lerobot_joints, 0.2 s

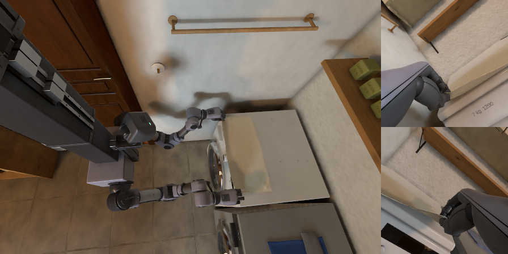R joints 40 -5 113 -5 -73 -1, 661 -252 887, 68 -1 -73, 73 -1 68, 0, tips 17 45 120, 21 57 124, 5 46 125, -12 65 120, -29 50 109. L joints 41 -12 111 -9 -72 -5, 664 213 887, 68 -1 -74, -74 1 -68, 0, tips 14 -39 123, 21 -49 125, 5 -47 124, -11 -47 122, -28 -49 110. Torso joints 202. Base. Camera 350 -278 1896, 8 41 -91, 99 -11 4
{"right_j1.pos": 40.0, "right_j2.pos": -4.8, "right_j3.pos": 112.5, "right_j4.pos": -4.6, "right_j5.pos": -72.7, "right_j6.pos": -1.5, "right_grip.pos": 0, "right_thumb_x.pos": 16.9, "right_thumb_y.pos": 44.9, "right_thumb_z.pos": 120.4, "right_index_x.pos": 21.4, "right_index_y.pos": 57.3, "right_index_z.pos": 123.9, "right_middle_x.pos": 5.0, "right_middle_y.pos": 46.1, "right_middle_z.pos": 124.6, "right_ring_x.pos": -12.4, "right_ring_y.pos": 65.3, "right_ring_z.pos": 120.5, "right_little_x.pos": -28.7, "right_little_y.pos": 50.3, "right_little_z.pos": 109.4, "left_j1.pos": 40.6, "left_j2.pos": -12.2, "left_j3.pos": 111.1, "left_j4.pos": -9.2, "left_j5.pos": -71.8, "left_j6.pos": -5.2, "left_grip.pos": 0, "left_thumb_x.pos": 14.4, "left_thumb_y.pos": -39.0, "left_thumb_z.pos": 122.9, "left_index_x.pos": 20.6, "left_index_y.pos": -49.3, "left_index_z.pos": 125.3, "left_middle_x.pos": 5.0, "left_middle_y.pos": -47.4, "left_middle_z.pos": 124.3, "left_ring_x.pos": -10.7, "left_ring_y.pos": -46.6, "left_ring_z.pos": 122.0, "left_little_x.pos": -28.4, "left_little_y.pos": -48.6, "left_little_z.pos": 109.7, "t1.pos": 202.5, "forward.pos": 0.0, "left.pos": 0.0, "turn_left.pos": 0.0}

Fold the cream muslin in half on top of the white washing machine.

{"right_j1.pos": 40.0, "right_j2.pos": -4.8, "right_j3.pos": 112.5, "right_j4.pos": -4.6, "right_j5.pos": -72.6, "right_j6.pos": -1.5, "right_grip.pos": 0, "right_thumb_x.pos": 19.8, "right_thumb_y.pos": 72.8, "right_thumb_z.pos": 104.4, "right_index_x.pos": 19.4, "right_index_y.pos": 38.4, "right_index_z.pos": 115.8, "right_middle_x.pos": 5.0, "right_middle_y.pos": 34.9, "right_middle_z.pos": 118.3, "right_ring_x.pos": -12.4, "right_ring_y.pos": 62.3, "right_ring_z.pos": 120.5, "right_little_x.pos": -28.0, "right_little_y.pos": 48.8, "right_little_z.pos": 109.3, "left_j1.pos": 40.7, "left_j2.pos": -12.2, "left_j3.pos": 111.1, "left_j4.pos": -9.2, "left_j5.pos": -71.9, "left_j6.pos": -5.3, "left_grip.pos": 0, "left_thumb_x.pos": 20.3, "left_thumb_y.pos": -75.0, "left_thumb_z.pos": 102.8, "left_index_x.pos": 18.6, "left_index_y.pos": -25.1, "left_index_z.pos": 112.2, "left_middle_x.pos": 5.0, "left_middle_y.pos": -37.7, "left_middle_z.pos": 118.9, "left_ring_x.pos": -10.3, "left_ring_y.pos": -46.6, "left_ring_z.pos": 122.0, "left_little_x.pos": -28.4, "left_little_y.pos": -48.5, "left_little_z.pos": 109.7, "t1.pos": 202.5, "forward.pos": 0.0, "left.pos": -0.1, "turn_left.pos": 0.0}
